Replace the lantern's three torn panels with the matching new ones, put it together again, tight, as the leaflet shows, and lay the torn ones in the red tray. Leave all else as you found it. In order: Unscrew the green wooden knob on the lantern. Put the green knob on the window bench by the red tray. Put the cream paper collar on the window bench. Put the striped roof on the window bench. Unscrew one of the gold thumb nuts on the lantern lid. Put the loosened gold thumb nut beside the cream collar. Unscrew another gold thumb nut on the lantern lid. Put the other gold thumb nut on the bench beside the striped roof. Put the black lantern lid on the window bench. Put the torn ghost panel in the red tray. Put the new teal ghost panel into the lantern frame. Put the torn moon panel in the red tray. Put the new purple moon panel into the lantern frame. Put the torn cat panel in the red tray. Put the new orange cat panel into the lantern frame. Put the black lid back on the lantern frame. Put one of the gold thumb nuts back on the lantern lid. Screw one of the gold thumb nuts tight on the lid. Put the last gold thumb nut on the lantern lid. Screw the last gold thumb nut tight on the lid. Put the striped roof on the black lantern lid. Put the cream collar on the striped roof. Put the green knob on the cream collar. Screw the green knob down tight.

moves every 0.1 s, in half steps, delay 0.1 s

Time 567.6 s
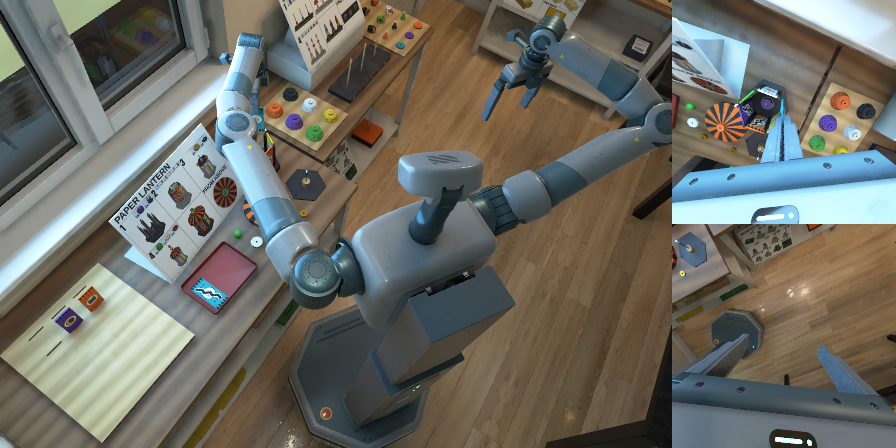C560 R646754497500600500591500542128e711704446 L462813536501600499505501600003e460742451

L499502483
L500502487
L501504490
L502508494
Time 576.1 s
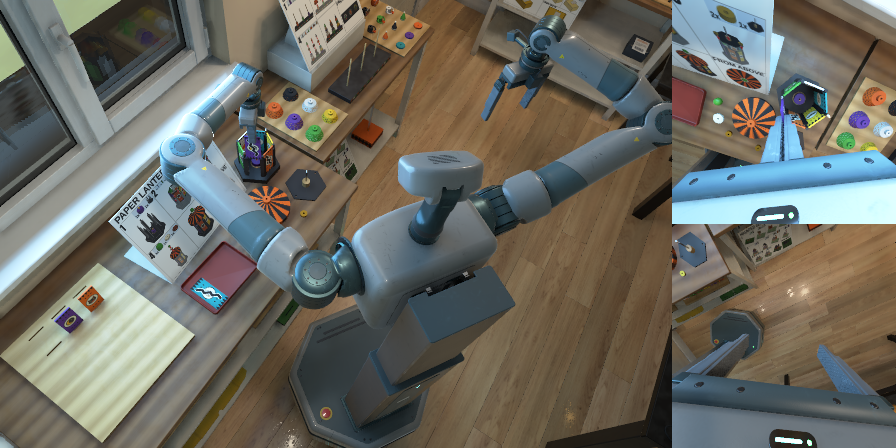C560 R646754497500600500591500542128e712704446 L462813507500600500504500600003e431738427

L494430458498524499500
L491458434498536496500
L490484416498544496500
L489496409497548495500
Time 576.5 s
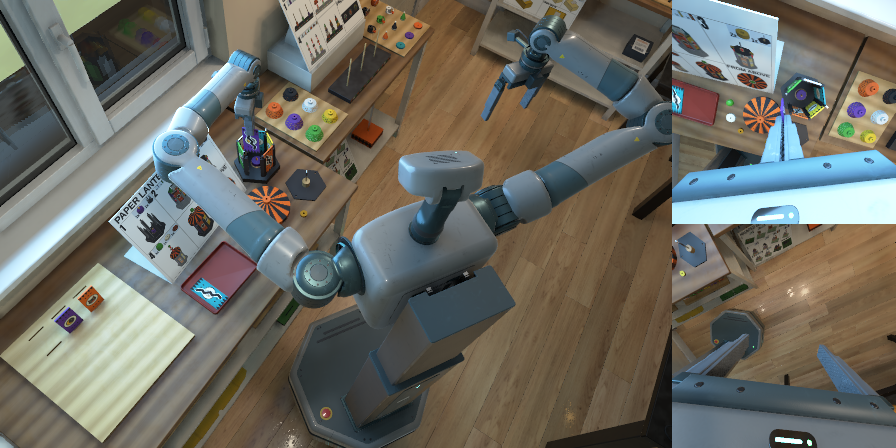C560 R646754497500600500591500542128e711704446 L461800502501600500515500599003e429732423

L489508409497548495500
L489516409497550495500
L489524412498550493500
L489528412498550493500
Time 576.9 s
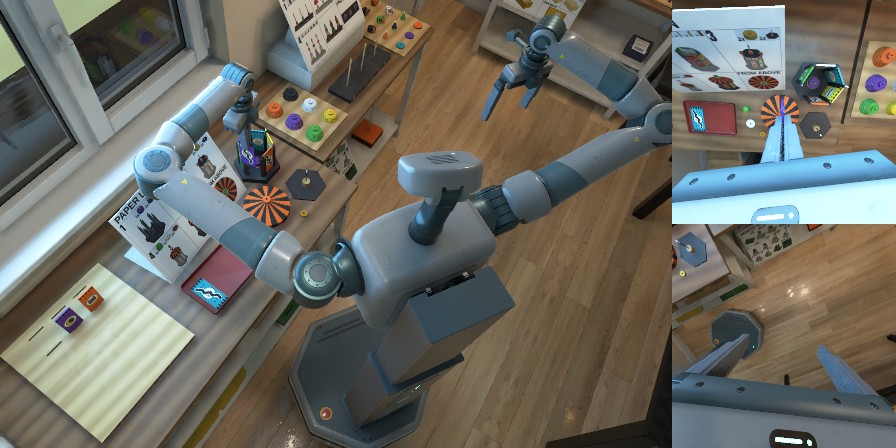C560 R646754497500600500591500542128e712704446 L459801488503600498540500592003e421733412

L492530411498550493500
L492532411498550493500
L493530413500550494500
L492530414500550494500
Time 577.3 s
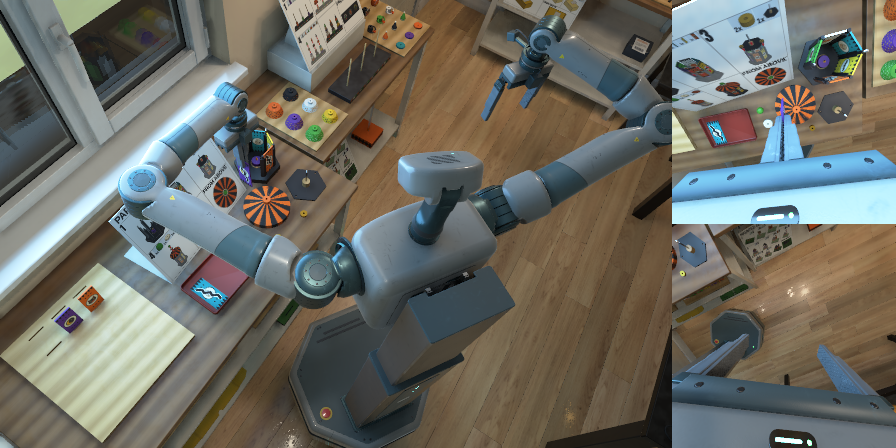C560 R646754497500600500591500542128e712704446 L458806474505600496564499577003e414737401

L492530414500550494500
L490530413501548493500
L492528411501548493500
L493528410501548493500
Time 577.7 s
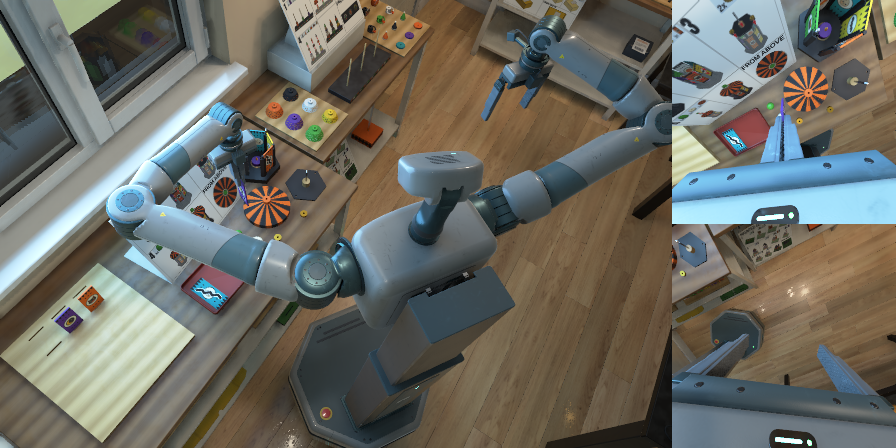C560 R646754497500600500591500542128e711704446 L456811461507600495583497556003e410741390

L493528410501550493500
L492530411501550493500
L492532411499550492500
L490532413502550491500
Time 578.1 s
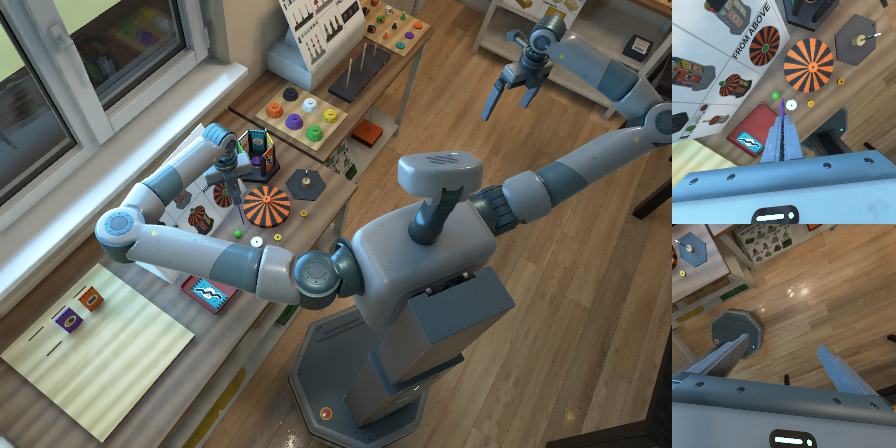C560 R646754497500600500591500542128e711704446 L455816447509599493595493531003e406744377

L492530414502550491500
L492530414502550491500
L492530414502548491500
L492532414502548491500
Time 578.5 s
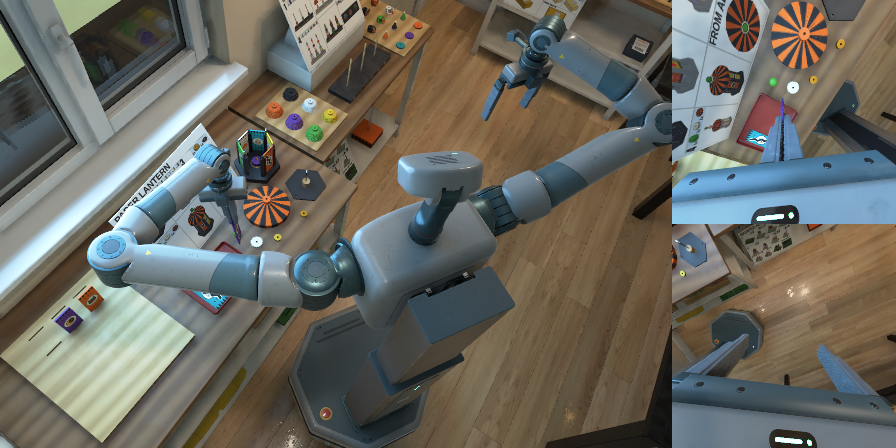C560 R646754497500600500591500542128e711704446 L453821433512599492599488503003e405747364

L492534414503548490500
L492534414503550490500
L492534411505548491500
L493532413505548491500
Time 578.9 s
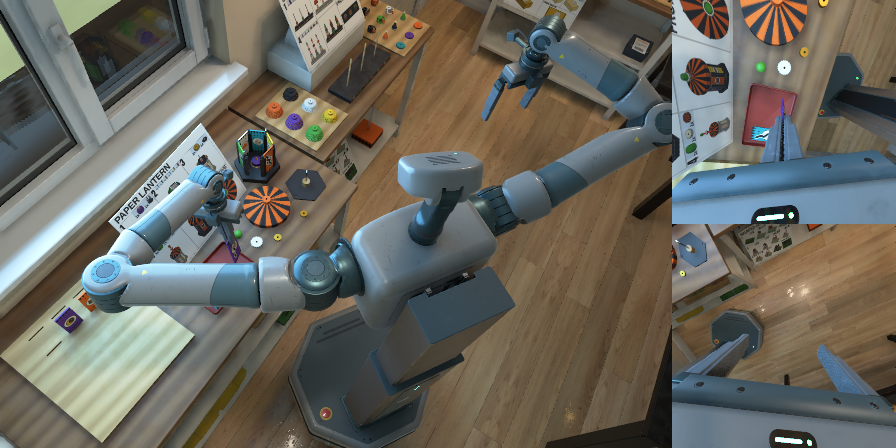C560 R646754497500600500591500542128e711704446 L452827420515598490596483476003e405749351

L495534417505546491500
L494536424504542493500
L497542445502532494500
L499542465
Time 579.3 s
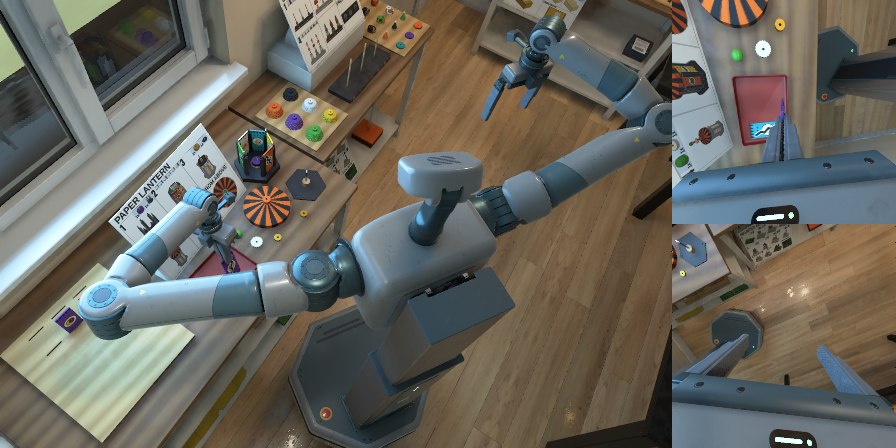C560 R646754497500600500591500542128e711704446 L450832406516598488585480452003e406750337

L500532484
hold
L500506497500502500500
hold
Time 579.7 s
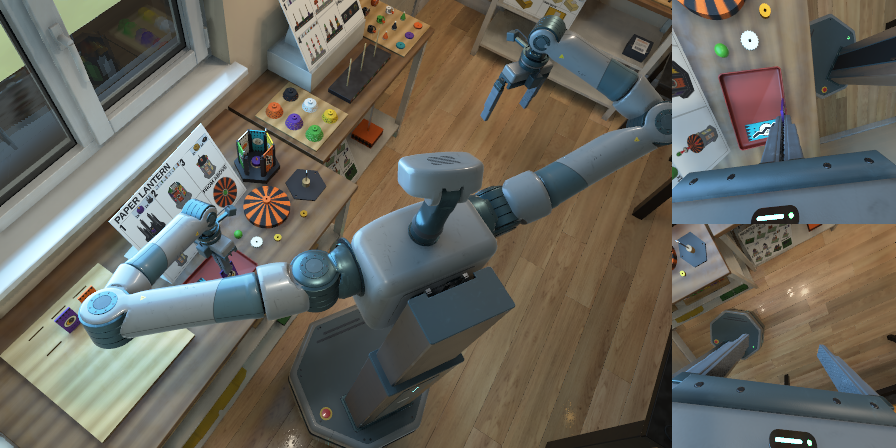C560 R646754497500600500591500542128e711704446 L450838402517598487581479445003e407751335

hold
hold
L500516500e499514502
L500530500
